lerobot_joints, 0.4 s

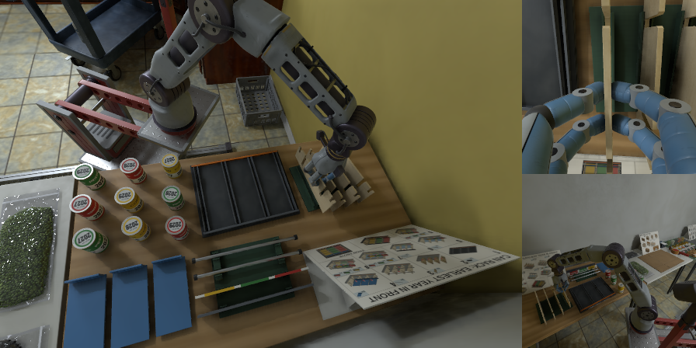R joints 12 31 83 0 66 -52, 919 -125 916, 0 0 -100, 77 64 0, 0, tips 18 -8 144, 18 7 143, -18 7 143, -18 -8 144. Torso joints 261. Base. Camera 791 -529 1561, -6 47 -88, 93 34 12
{"j1.pos": 11.7, "j2.pos": 31.3, "j3.pos": 82.7, "j4.pos": -0.1, "j5.pos": 66.1, "j6.pos": -51.7, "grip.pos": 0, "thumb_x.pos": 18.4, "thumb_y.pos": -8.1, "thumb_z.pos": 144.0, "index_x.pos": 18.4, "index_y.pos": 7.5, "index_z.pos": 143.3, "middle_x.pos": -18.4, "middle_y.pos": 7.4, "middle_z.pos": 143.3, "ring_x.pos": -18.4, "ring_y.pos": -8.1, "ring_z.pos": 143.6, "t1.pos": 261.2, "forward.pos": 0.0, "left.pos": 0.0, "turn_left.pos": 0.0}

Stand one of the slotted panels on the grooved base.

{"j1.pos": 13.2, "j2.pos": 29.1, "j3.pos": 86.2, "j4.pos": -0.1, "j5.pos": 64.9, "j6.pos": -52.9, "grip.pos": 0, "thumb_x.pos": 18.4, "thumb_y.pos": 12.0, "thumb_z.pos": 132.4, "index_x.pos": 18.4, "index_y.pos": -21.8, "index_z.pos": 124.0, "middle_x.pos": -18.4, "middle_y.pos": -22.7, "middle_z.pos": 124.1, "ring_x.pos": -18.4, "ring_y.pos": 22.2, "ring_z.pos": 124.3, "t1.pos": 261.2, "forward.pos": -0.1, "left.pos": -0.2, "turn_left.pos": 0.0}
